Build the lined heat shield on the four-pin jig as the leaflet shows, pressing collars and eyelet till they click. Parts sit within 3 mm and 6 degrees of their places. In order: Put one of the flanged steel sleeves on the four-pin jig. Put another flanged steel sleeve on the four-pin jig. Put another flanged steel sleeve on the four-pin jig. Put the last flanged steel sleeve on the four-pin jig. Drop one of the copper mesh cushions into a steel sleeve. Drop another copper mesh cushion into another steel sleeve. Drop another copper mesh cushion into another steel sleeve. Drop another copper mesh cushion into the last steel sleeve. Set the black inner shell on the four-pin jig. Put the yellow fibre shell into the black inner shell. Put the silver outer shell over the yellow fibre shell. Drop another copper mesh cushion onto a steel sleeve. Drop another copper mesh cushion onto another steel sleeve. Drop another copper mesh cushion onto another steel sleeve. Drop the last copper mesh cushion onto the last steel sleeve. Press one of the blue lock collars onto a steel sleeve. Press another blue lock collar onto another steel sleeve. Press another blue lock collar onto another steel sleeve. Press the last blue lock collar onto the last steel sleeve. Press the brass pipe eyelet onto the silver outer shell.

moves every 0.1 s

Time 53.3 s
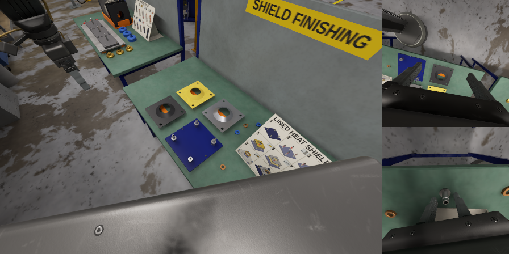C558 R657687243484598513435500424040e638575202 L400579350500600500436500577110e383496290 E490558

R499509501
hold
R500500500
R500500500500500499460
hold
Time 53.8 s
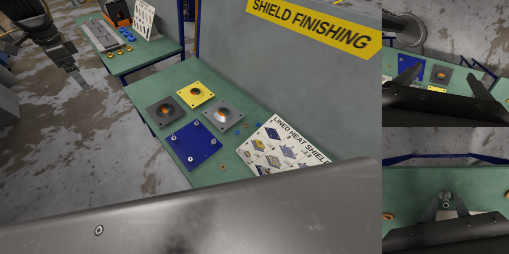C558 R657689244485598513435500424030e638576203 L400579350500600500436500577110e384496290 E490558

hold
hold
hold
hold
R500497500
R500488500
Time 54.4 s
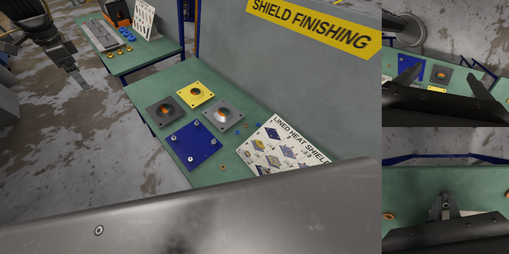C558 R657688244485598513435500424015e638576203 L400579350500600500436500577110e383496290 E490558

R499476499
R499460498
R498449497
R497443495e497459482
R496442494500500501500e494459482
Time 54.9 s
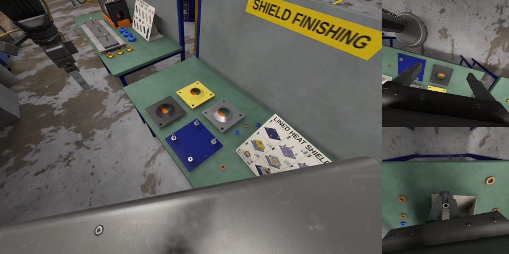C558 R656665242485598513435501424015e638561196 L400579350500600500436500577110e383496291 E490558

R495442494e492459483
R495443494e493453487
R494442494e494441496
R491444496e492437499
R481450500500498501500e488449496
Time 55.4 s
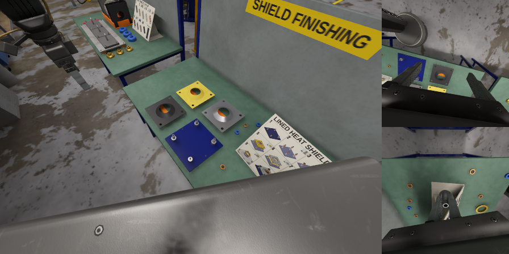C558 R653639240485598513435500424015e634534191 L400579350500600500436500577110e383496291 E490558

R472459504501496501500
R466476507501490500500
R464494510500484500500
R461512514500481501500
R459523517500481501500
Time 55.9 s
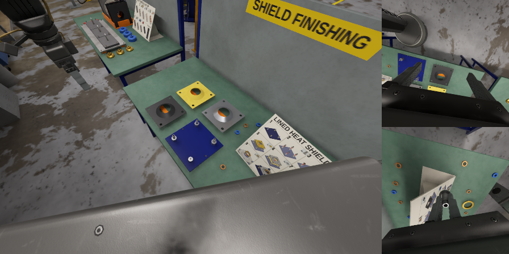C558 R635631245482598509455500411015e632525191 L400579350500600500436500577110e384496291 E490558

R457530519500482501500
R457532518500482500500e522532522
R456533517500483500500
R456533517500483500500
R456533518500483500500
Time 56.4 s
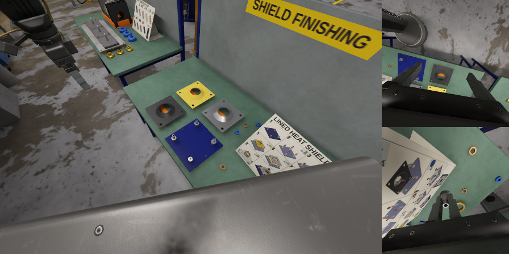C558 R613648254480598503484500401015e644541204 L400579350500600500436500577110e384496291 E490558

R459531518500484500500
R470523514500488501500e514529541
R481513509500493501500e507518528
R486508504500495500500e504513520
R487507503500495500500e505509522
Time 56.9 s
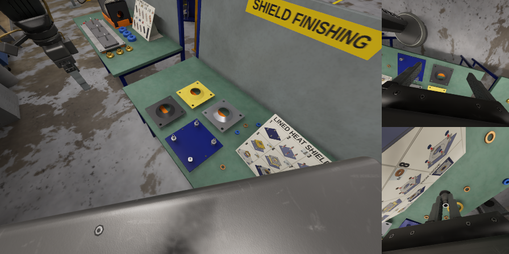C558 R600658260480598499501500400015e651554223 L400579350500600500436500577110e383496290 E490558

R488507504500495500500e505505528
R491506506500495500500e508491543
R491506508500495500500e508481565
R479512510500492500500e503492592
R463519515500488500500e490518608
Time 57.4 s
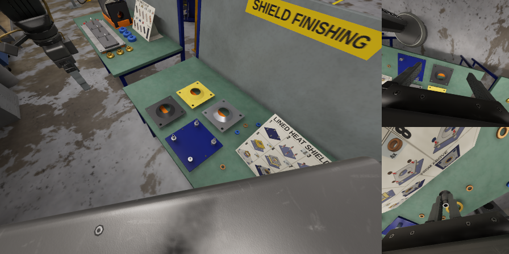C558 R592663264480598497513500401015e654551251 L400579350500600500436500577110e383496291 E490558

R452521520500484501500e476537605
R449519522500482501500e468544587
R447516522500487501500e462546570
R447512523500494500500e457545560
R448508524
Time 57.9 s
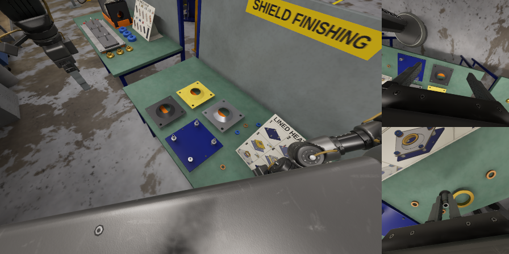C558 R566671275480598493533499406015e638572294 L400579350500600500436500577110e383496291 E490558

R448505525
R447501527
R447498527
R448495526
R448493525e433493544
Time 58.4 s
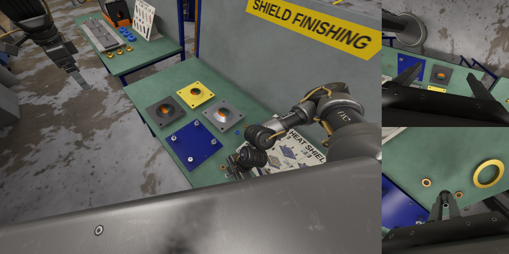C558 R540671288481598493533499406015e607581323 L400579350500600500436500577110e384496290 E490558

R448491525
R448491525
R448491526
R449491526
R449491526
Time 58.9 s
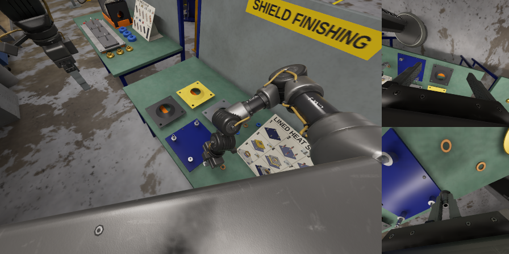C558 R513667302481598493533499406015e577575337 L400579350500600500436500577110e384496290 E490558

R450492525e455488509
R457493521e462489506
R467494515e473491504
R481496509
R492498504
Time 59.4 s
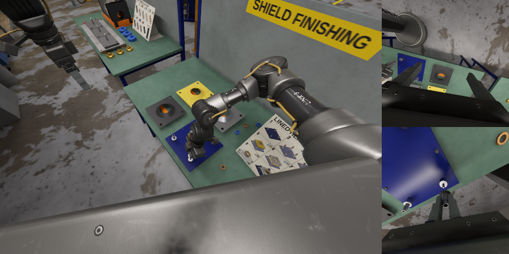C558 R497664311481598493533499406015e560570340 L400579350500600500436500577110e384496290 E490558

hold
hold
hold
R500500500
hold
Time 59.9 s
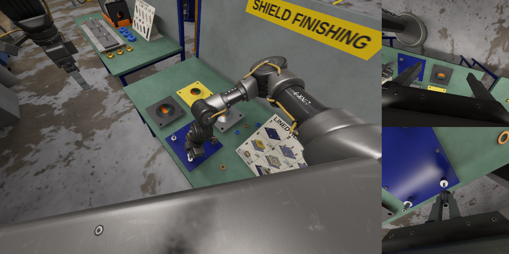C558 R496664311481598493533500406015e560570340 L400579350500600500436500577110e384496291 E490558

hold
hold
R501509500
R501518500
R501522500
R501519501
